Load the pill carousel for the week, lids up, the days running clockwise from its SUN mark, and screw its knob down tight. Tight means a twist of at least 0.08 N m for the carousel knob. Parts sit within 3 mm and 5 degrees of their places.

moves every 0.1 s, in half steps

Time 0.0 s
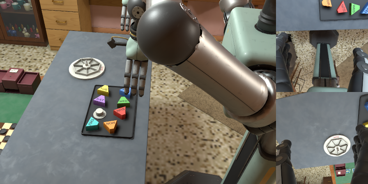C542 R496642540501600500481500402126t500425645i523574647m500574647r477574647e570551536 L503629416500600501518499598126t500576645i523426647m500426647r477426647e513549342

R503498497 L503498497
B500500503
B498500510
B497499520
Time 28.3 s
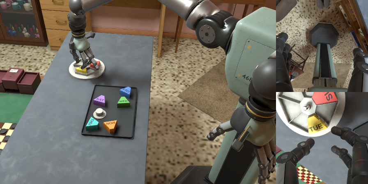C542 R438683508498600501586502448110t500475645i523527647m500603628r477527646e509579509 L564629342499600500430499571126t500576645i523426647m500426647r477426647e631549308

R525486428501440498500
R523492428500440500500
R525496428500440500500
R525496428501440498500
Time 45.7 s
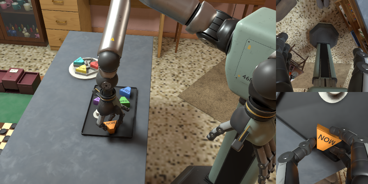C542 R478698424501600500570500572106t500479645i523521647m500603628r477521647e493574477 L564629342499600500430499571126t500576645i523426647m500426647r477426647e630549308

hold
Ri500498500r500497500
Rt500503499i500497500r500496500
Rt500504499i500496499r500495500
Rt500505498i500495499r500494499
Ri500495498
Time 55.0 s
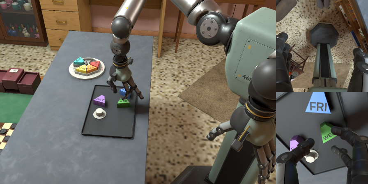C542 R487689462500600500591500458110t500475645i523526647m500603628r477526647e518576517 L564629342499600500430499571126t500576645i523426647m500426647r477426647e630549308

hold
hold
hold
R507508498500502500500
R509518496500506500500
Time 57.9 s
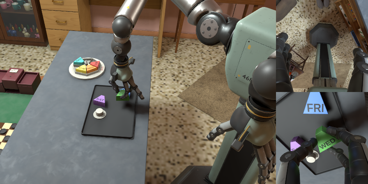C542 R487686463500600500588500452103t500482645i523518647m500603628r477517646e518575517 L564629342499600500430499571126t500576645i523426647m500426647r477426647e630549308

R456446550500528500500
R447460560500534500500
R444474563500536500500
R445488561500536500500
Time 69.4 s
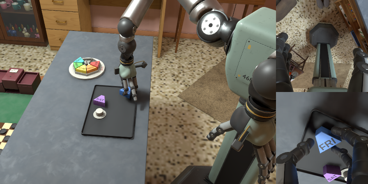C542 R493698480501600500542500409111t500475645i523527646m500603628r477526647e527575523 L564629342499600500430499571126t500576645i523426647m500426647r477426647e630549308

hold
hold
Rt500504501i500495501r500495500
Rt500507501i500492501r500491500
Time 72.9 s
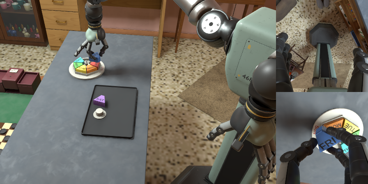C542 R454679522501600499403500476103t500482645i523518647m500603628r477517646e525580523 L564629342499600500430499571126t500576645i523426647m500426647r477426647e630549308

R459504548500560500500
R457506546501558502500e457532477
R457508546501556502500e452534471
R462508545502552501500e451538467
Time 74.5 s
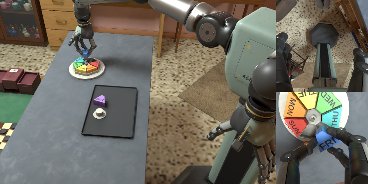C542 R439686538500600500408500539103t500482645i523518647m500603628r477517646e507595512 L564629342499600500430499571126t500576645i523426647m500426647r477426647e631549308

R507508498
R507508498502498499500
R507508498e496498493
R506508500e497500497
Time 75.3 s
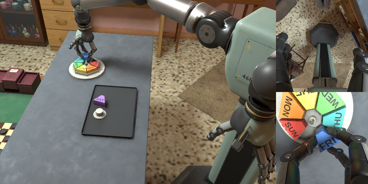C542 R439691538501600501408501539103t500482645i523518647m500603628r477517646e506597512 L564629342499600500430499571126t500576645i523426647m500426647r477426647e631549308

R505508497e499506498
R507508498
R506506500
hold
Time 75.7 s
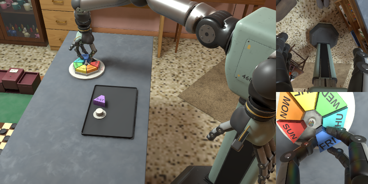C542 R439693538501600501408501539103t500482645i523518647m500603628r477517646e506598512 L564629342499600500430499571126t500576645i523426647m500426647r477426647e631549308

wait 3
Rt500493500i500509500r500508500
Rt500487500i500508500
Rt500487499i500507499r500507499
Rt500493500i500506500r500507500
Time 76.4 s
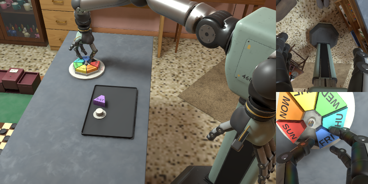C542 R439693538501600501408500539112t500473645i523524646m500603628r477524646e506598512 L564629342499600500430499571126t500576645i523426647m500426647r477426647e631549308

Rt500501500i500503500r500503500
Ri500501501r500501501
Rt500504500i500499500
hold
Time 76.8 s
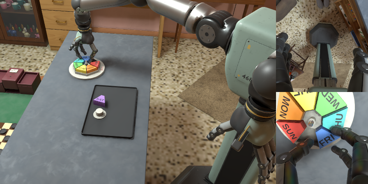C542 R439693538501600501408500539111t500475645i523526647m500603628r477527647e506598512 L564629342499600500430499571126t500576645i523426647m500426647r477426647e631549308

hold
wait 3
R506482500
R507468496
R509458482500496500500e512464508
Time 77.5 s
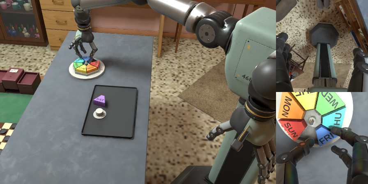C542 R439690538501600501408500539110t500475645i523526646m500603628r477526647e507596512 L564629342499600500430499571126t500576645i523426647m500426647r477426647e631549308

R517456470500492500500e519452512
R526462447500488500500e532448520
R536472421498482501500e539448524
R543482402498476499500
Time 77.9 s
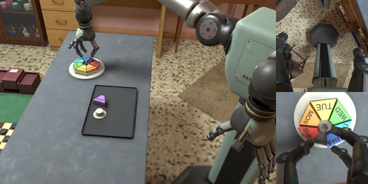C542 R444683526500600500405500530110t500475645i523526646m500603628r477526647e514584516 L564629342499600500430499571126t500576645i523426647m500426647r477426647e631549308

R542490400500474500500
R541496395500474500500
R540498397498476499500
R542498398498476499500
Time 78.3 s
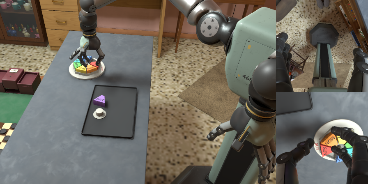C542 R452682504500600501401500511110t500475645i523526646m500603628r477526647e519579519 L564629342499600500430499571126t500576645i523426647m500426647r477426647e630549308

R543498396498474499500
R542500400498474499500
R540504397498474499500
R538510399500476500500
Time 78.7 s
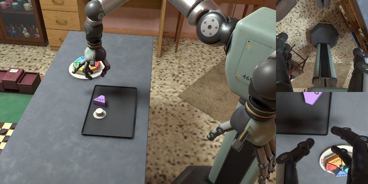C542 R460682482500600500400500492110t500475645i523526646m500603628r477526647e518580518 L564629342499600500430499571126t500576645i523426647m500426647r477426647e630549308

R537514409500478500500
R533518422500482500500
R524520438500486500500e473528484
R518520459498490499500e478520483
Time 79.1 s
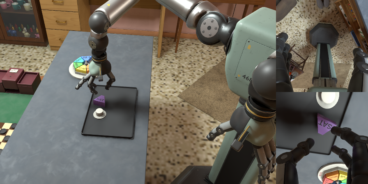C542 R466686464500600501402500478110t500475645i523526646m500603628r477526647e512587515 L564629342499600500430499571126t500576645i523426647m500426647r477426647e630549308

R512518479498494499500e488516492
R505510491e493512496
hold
hold
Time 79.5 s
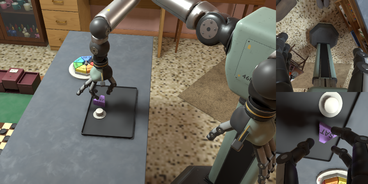C542 R468689461500600500403500475110t500475645i523526646m500603628r477526647e510589514 L564629342499600500430499571126t500576645i523426647m500426647r477426647e630549308

R504498501
R501508502
R499518504500502500500
R498528506
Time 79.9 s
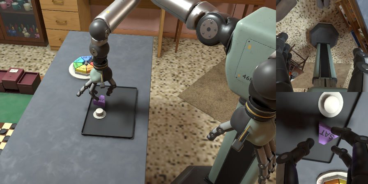C542 R467692462501600500403501476110t500475645i523526646m500603628r477526647e510590514 L564629342499600500430499571126t500576645i523426647m500426647r477426647e630549308

R498530506
R501528502
R502524501
R502512501
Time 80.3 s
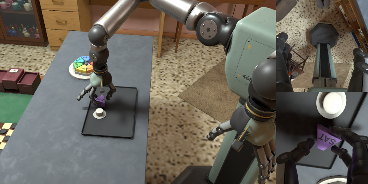C542 R467698462501600500403501476110t500475645i523526646m500603628r477526647e509594514 L564629342499600500430499571126t500576645i523426647m500426647r477426647e630549308

hold
R504498499
hold
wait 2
Rt500507500i500492500r500491500
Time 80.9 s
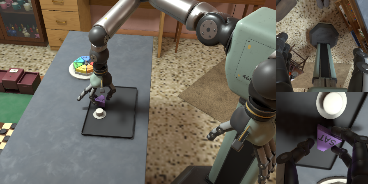C542 R467699462500600500403500476110t500475645i523526646m500603628r477526647e509594514 L564629342499600500430499571126t500576645i523426647m500426647r477426647e630549308

hold
Ri500493500r500493500
hold
Rt500503500i500498500
Rt500504500i500497500r500498499
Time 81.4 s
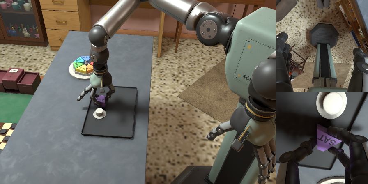C542 R467699462500600500403500476105t500481645i523519647m500603628r477519647e509594514 L564629342499600500430499571126t500576645i523426647m500426647r477426647e630549308

Rt500505500i500496500r500497499
Rt500506499i500495500r500496499
Ri500494499r500495498
Rt500505497i500494498
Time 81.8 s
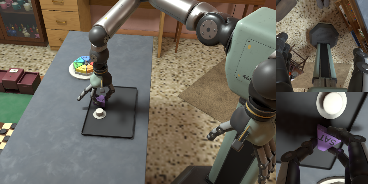C542 R467698462500600500403500476103t500482646i523518648m500603628r477518647e509594514 L564629342499600500430499571126t500576645i523426647m500426647r477426647e630549308

Ri500494497r500495498
hold
R502496501
R502482501
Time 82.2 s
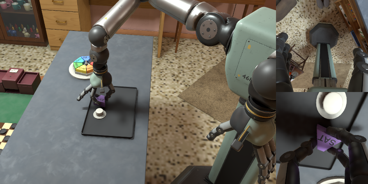C542 R467698462500600500403500476104t500482645i523517646m500603628r477517646e509594514 L564629342499600500430499571126t500576645i523426647m500426647r477426647e630549308

R504466501
R503448505499496502500
R501436511500488500500
R494438527502470501500
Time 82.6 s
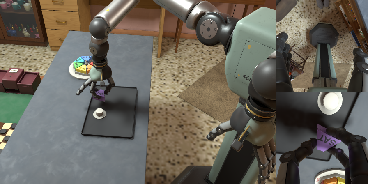C542 R467689463500600500404500472104t500482645i523517646m500603628r477517646e511587515 L564629342499600500430499571126t500576645i523426647m500426647r477426647e630549308

R489448545502454501500
R486462554500444500500
R486474554500444500500
R486484554500444500500
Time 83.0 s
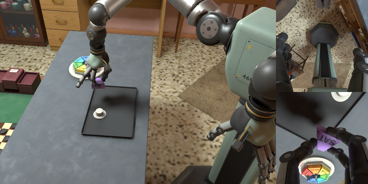C542 R463680474500600500421500438104t500482645i523517646m500603628r477517646e517577516 L564629342499600500430499571126t500576645i523426647m500426647r477426647e630549308

R486488554500442500500
R487492552502444501500
R489494551502444501500
R488498555502442501500
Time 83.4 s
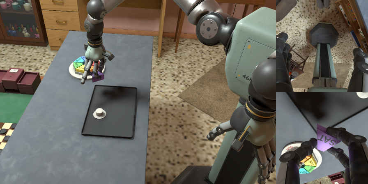C542 R460679486500600500454500411104t500482645i523517646m500603628r477517646e519571515 L564629342499600500430499571126t500576645i523426647m500426647r477426647e630549308

R486498554500442500500
R487498552500442500500
R487498552502444501500
R486496554501444502500
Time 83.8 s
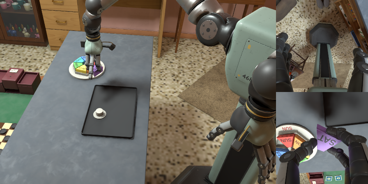C542 R456679497500600500495500400104t500482645i523517646m500603628r477517646e520568514 L564629342499600500430499571126t500576645i523426647m500426647r477426647e630549308

R486498554499442502500
R486498554502442501500
R487498552502442501500
R489500553500444500500
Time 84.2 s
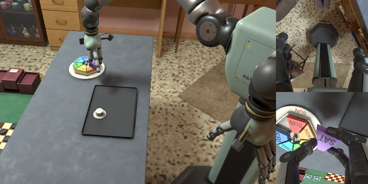C542 R453679509500600500537500407104t500482645i523517646m500603628r477517646e519566512 L564629342499600500430499571126t500576645i523426647m500426647r477426647e630549308

R487500552500444500500
R487502552502444501500
R487502552501444502500
R489504553499442502500
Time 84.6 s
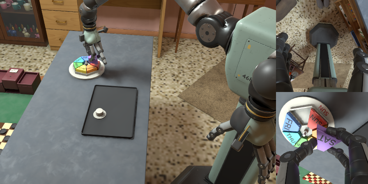C542 R449680521500600500573500431103t500482645i523517646m500603628r477517646e516566509 L564629342499600500430499571126t500576645i523426647m500426647r477426647e630549308

R489506551500444500500
R487508550502446501500
R487508546501450502500
R491508539501460502500
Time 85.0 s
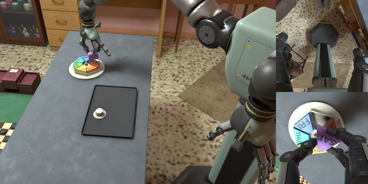C542 R446682532500600500594500466103t500482645i523517646m500603628r477517646e512569507 L564629342499600500430499571126t500576645i523426647m500426647r477426647e630549308

R495512530500468500500
R499514518500480500500
R500512506502492501500
R502506501
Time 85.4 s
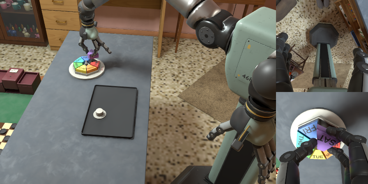C542 R445685536500600500598500481103t500482645i523517646m500603628r477517646e509573506 L564629342499600500430499571126t500576645i523426647m500426647r477426647e631549308

hold
R504498501499500502500
hold
hold
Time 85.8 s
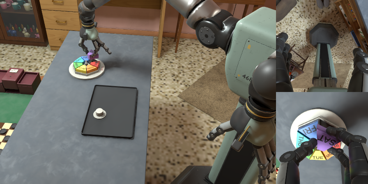C542 R445686536500600500598500482103t500482645i523517646m500603628r477517646e510573506 L564629342499600500430499571126t500576645i523426647m500426647r477426647e631549308

hold
hold
R504500499499500498500
R504504499499502498500
R506508502499504498500
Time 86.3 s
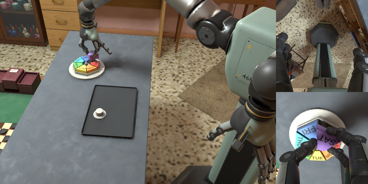C542 R445686536501600500598499481103t500482645i523517646m500603628r477517646e509574506 L564629342499600500430499571126t500576645i523426647m500426647r477426647e630549308

R506508502497504497500
R504508499
R504508499
R502508501
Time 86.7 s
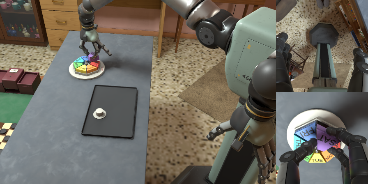C542 R445689536503600498598497479103t500482645i523517646m500603628r477517646e508576507 L564629342499600500430499571126t500576645i523426647m500426647r477426647e630549308

R502508501
R504508499
R504508499
R504510499
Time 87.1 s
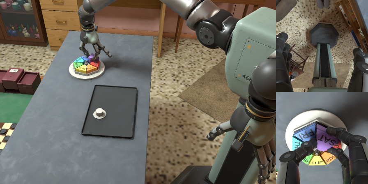C542 R445691536502600498598497479103t500482645i523517646m500603628r477517646e508578507 L564629342499600500430499571126t500576645i523426647m500426647r477426647e630549308

R502508501
hold
hold
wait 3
R504496499
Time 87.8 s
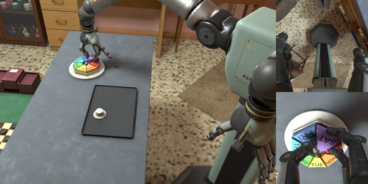C542 R445693536502600498598497479103t500482645i523517646m500603628r477517646e507579507 L564629342499600500430499571126t500576645i523426647m500426647r477426647e631549308

hold
hold
Rt500495500i500503500r500503500
Rt500491500i500508500r500508500
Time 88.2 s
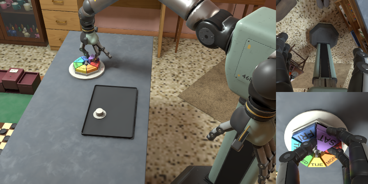C542 R445692536502600498598497479105t500480645i523518646m500603628r477518646e507579507 L564629342499600500430499571126t500576645i523426647m500426647r477426647e630549308

Rt500487500i500507499r500507499
Rt500492500i500508499r500508499
Rt500499500i500505500r500505500
Rt500503500i500502501r500502501
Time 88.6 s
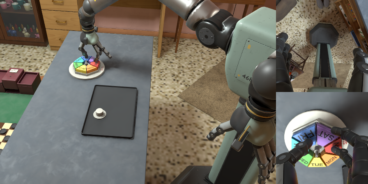C542 R445692536502600498598497479113t500472645i523526646m500603628r477527645e507579507 L564629342499600500430499571126t500576645i523426647m500426647r477426647e630549308

R504498499t500504500
hold
hold
hold
R502476501
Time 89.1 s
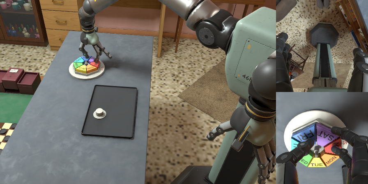C542 R446692536502600498598497479110t500475645i523526646m500603628r477526646e507579507 L564629342499600500430499571126t500576645i523426647m500426647r477426647e630549308

R504460501
R504468499
hold
hold
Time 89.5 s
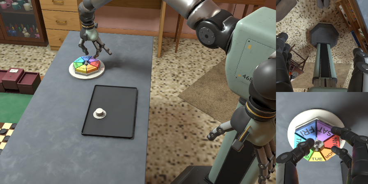C542 R446687536502600498598497479110t500475645i523526647m500603628r477526646e509575507 L564629342499600500430499571126t500576645i523426647m500426647r477426647e631549308

hold
hold
hold
Rt500498501i500504501m500499501r500504502
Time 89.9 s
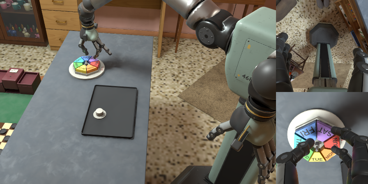C542 R446687536502600498598497479110t500475645i523526647m500603628r477527646e508575507 L564629342499600500430499571126t500576645i523426647m500426647r477426647e630549308

Rt500485505i500517503m500492507r500519503
Rt500470505i500544501m500482513r500546500
Rt500457501i500567485m500475516r500559490
Rt500460496i500556481m500478512r500551484
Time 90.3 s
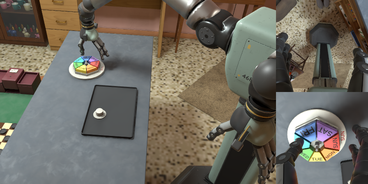C542 R445687536502600498598497479122t500444650i523579644m500584642r477577645e508575507 L564629342499600500430499571126t500576645i523426647m500426647r477426647e630549308

Rt500474495i500528486m500486507r500529486
Rt500486496i500513491r500513491
Ri500508494r500510492
hold
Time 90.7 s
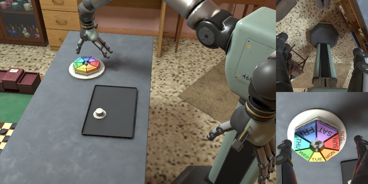C542 R446687536502600498598497479126t500425646i523602630m500574647r477599632e508575507 L564629342499600500430499571126t500576645i523426647m500426647r477426647e630549308

R504494493500498500500t500502499m500496500
R508490481500494500500t500507499m500493500
R511488464500490500500t500510500m500491500
R516488446499486502500t500510499m500490499
